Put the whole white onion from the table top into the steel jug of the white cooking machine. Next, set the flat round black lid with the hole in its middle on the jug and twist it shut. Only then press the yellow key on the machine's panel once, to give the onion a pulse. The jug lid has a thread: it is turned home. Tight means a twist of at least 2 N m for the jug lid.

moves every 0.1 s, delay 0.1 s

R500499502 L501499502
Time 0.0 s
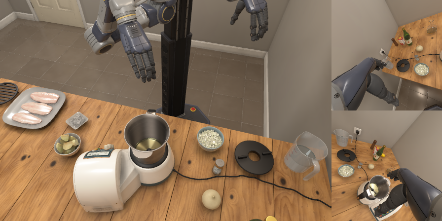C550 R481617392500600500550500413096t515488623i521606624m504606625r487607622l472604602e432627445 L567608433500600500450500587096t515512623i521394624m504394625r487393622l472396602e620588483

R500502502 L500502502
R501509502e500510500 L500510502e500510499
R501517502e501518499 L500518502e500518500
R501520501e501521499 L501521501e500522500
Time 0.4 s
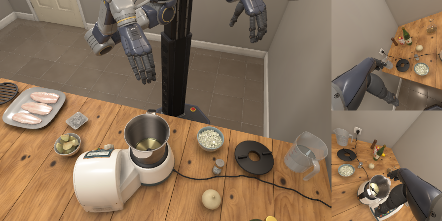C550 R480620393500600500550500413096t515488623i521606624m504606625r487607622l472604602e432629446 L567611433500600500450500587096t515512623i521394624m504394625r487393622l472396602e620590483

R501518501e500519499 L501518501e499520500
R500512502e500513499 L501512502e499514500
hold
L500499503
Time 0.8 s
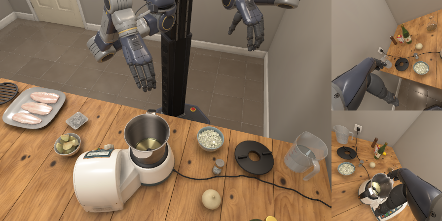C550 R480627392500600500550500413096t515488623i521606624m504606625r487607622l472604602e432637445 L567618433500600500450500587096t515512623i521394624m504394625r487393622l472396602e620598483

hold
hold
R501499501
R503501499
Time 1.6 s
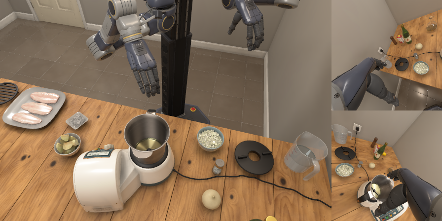C550 R485630388500600499549500413096t515488623i521606624m504606625r487607622l472604602e432635446 L567618433500600500450500587096t515512623i521394624m504394625r487393622l472396602e620598483

R528525472497502499500e512509486
R531527469497502498500
R532528469496503498500e521520481
R531529470496503499500
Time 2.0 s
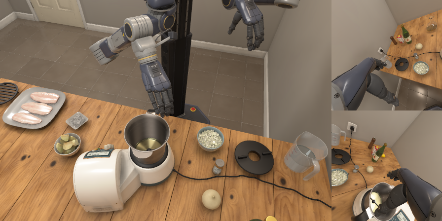C550 R497642375502600496546496411096t515488623i521606624m504606625r487607622l472604602e436638441 L567618433500600500450500587096t515512623i521394624m504394625r487393622l472396602e620598483

R531529470496503499500
R531529470495503498500
R530529470495503498500
R530530470495504498500e522512487
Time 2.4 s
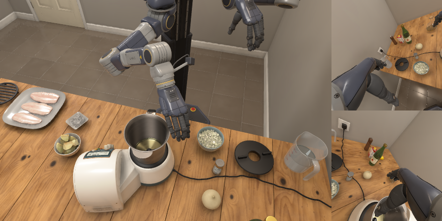C550 R511655360504599491542490410096t515488623i521606624m504606625r487607622l472604602e445645434 L567618433500600500450500587096t515512623i521394624m504394625r487393622l472396602e620598483

R530531470495504498500
R529531471496503498500
R529532471496503498500
R529533471495504499500
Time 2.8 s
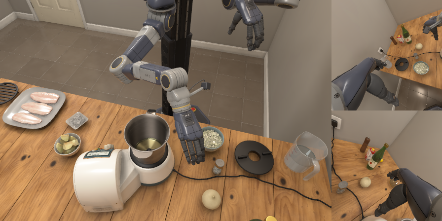C550 R524669347506599485537484408096t515488623i521606624m504606625r487607622l472604602e455651428 L567618433500600500450500587096t515512623i521394624m504394625r487393622l472396602e620598483

R529534472495503499500e529509490
R528535473496503498500e529507491
R526536474496503498500
R523538477496503499500
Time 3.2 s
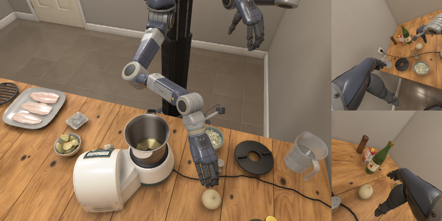C550 R535682335507598480533479408096t515488623i521606624m504606625r487607622l472604602e468655424 L567618433500600500450500587096t515512623i521394624m504394625r487393622l472396602e620598483

R519536481497502499500
R515533487498502499500
R509527493498502499500
R504519497
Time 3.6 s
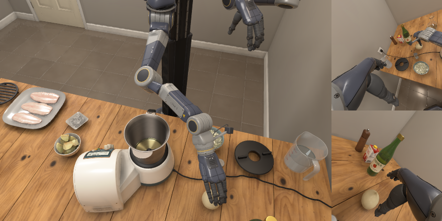C550 R544700325507597477530475408096t515488623i521606624m504606625r487607622l472604602e480658422 L567618433500600500450500587096t515512623i521394624m504394625r487393622l472396602e620598483

R501509500
R500501502499500500500
R500499502
hold
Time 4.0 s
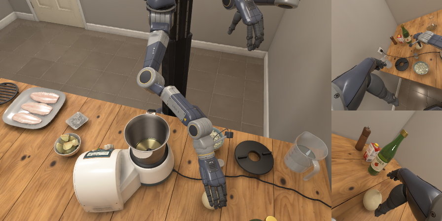C550 R544703325508597475529474408096t515488623i521606624m504606625r487607622l472604602e482660423 L567618433500600500450500587096t515512623i521394624m504394625r487393622l472396602e620598483

R501503501
R502513499
R502524498e512502500
R501529498e513503500
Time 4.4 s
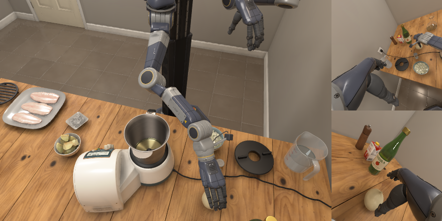C550 R545708324508597475529474408096t515488623i521606624m504606625r487607622l472604602e484661423 L567618433500600500450500587096t515512623i521394624m504394625r487393622l472396602e620598483

R501528499e514504501
R501523500
R500518501
R500515502
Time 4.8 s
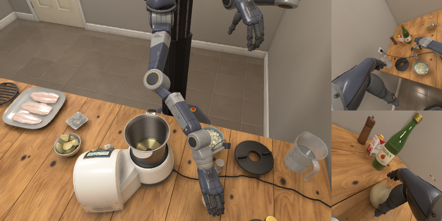C550 R545719323507597476529474408096t515488623i521606624m504606625r487607622l472604602e489662423 L567618433500600500450500587096t515512623i521394624m504394625r487393622l472396602e620598483

R500510502
R500504502
hold
hold
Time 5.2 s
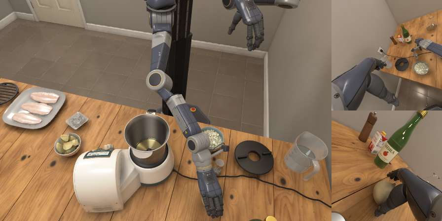C550 R545724323508597475529474408096t515488623i521606624m504606625r487607622l472604602e491664424 L567618433500600500450500587096t515512623i521394624m504394625r487393622l472396602e620598483

hold
hold
R501498503
R501497504
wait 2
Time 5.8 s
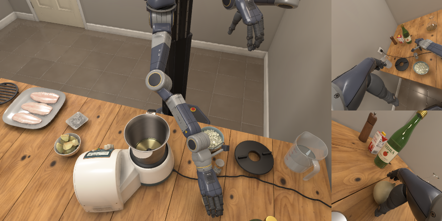C550 R545723323507597475529474408096t515488623i521606624m504606625r487607622l472604602e491664424 L567618433500600500450500587096t515512623i521394624m504394625r487393622l472396602e620598483

hold
R501498502t500508501i500492501m500492500r500492500l500494503
Rt500511501i500488501m500488500r500488500l500491505
Rt500513501i500487501m500488500r500488500
Rt500512500i500489500m500488500r500488500l501494503
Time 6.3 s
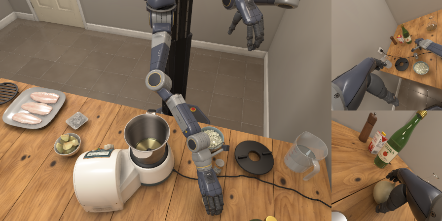C550 R545723323508597475529474408084t515497624i521595625m504597625r488597622l472598606e491664424 L567618433500600500450500587096t515512623i521394624m504394625r487393622l472396602e620598483

Rt500505500i500489500m500488500r500488500l501491503
Rt500497500i500490500m500488500r500488500l501490502
Rt500505500i500501500m500501500r500497500l500495501
Rt500518500i500499500m500503500l499501499
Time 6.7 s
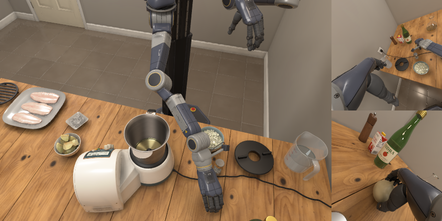C550 R545723323508597475529474408068t515502624i521584626m504584625r488584622l473586610e491664424 L567618433500600500450500587096t515512623i521394624m504394625r487393622l472396602e620598483

Rt501526499i500494500m500499500
Ri499488500m500493499
Rt501520498i499484499m500489498r500498500l499501498
hold
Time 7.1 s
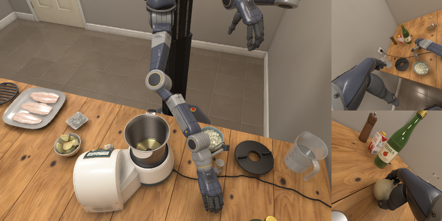C550 R545723323508597475529474408064t515509625i521588626m504588626r488584622l473583611e491664424 L567618433500600500450500587096t515512623i521394624m504394625r487393622l472396602e620598483

hold
R500490502
R500479503
R499467503500501500500
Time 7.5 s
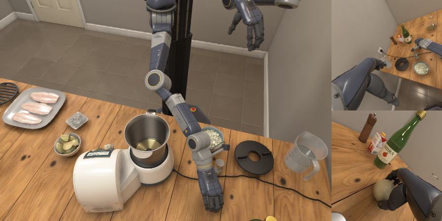C550 R545721323507597475529474408064t515508625i521586626m503587625r488582622l472584609e490664424 L567618433500600500450500587096t515512623i521394624m504394625r487393622l472396602e620598483

R498460504501503500500
R496454505502504500500e488484493
R493450507503504500500
R488449509504504500500
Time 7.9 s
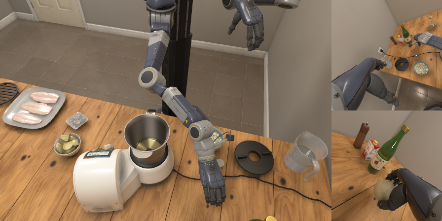C550 R543703324506597477525476406064t515508625i521586626m503587625r488582622l472584609e484660423 L567618433500600500450500587096t515512623i521394624m504394625r487393622l472396602e620598483

R485451512504504500500
R481453515504505501500
R478454517504506501500e483482497
R475457519504506501500e481482499
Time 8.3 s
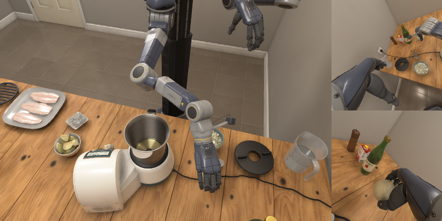C550 R537685329505598481519481404063t515508625i521586626m503586625r488582622l472584609e476654421 L567618433500600500450500587096t515512623i521394624m504394625r487393622l472396602e620598483

R472461520505505500500e481485501
R469464522505505500500e479486503
R467466523504506501500
R465469525505506501500
